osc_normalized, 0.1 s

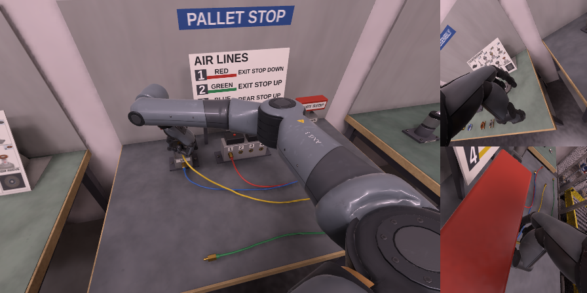R 636 -150 135, 11 26 -96, -48 -83 -28, 10, tips 17 28 107, 26 65 109, 6 44 75, -13 40 67. L 439 373 288, 0 0 -100, -100 -1 0, 38, tips 17 -9 123, 27 -84 125, 6 -44 75, -13 -40 67. Base. Head -28 42. Camera 124 -39 618, 66 -35 -67, -47 -88 0

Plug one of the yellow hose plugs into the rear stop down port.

[0.000, 0.000, 0.000, 0.000, 0.000, 0.000, 0.91, 0.000, 0.006, 0.000, -0.003, -0.006, 0.000, 0.000, 0.000, 0.000, 0.000, 0.000, 0.000, 0.000, 0.000, 0.000, 0.000, 0.000, 0.000, 0.20, 0.000, 0.000, 0.000, 0.000, 0.000, 0.000, 0.000, 0.000, 0.000, 0.000, 0.000, 0.000, 0.000, 0.000, 0.000, 0.000, 0.000]
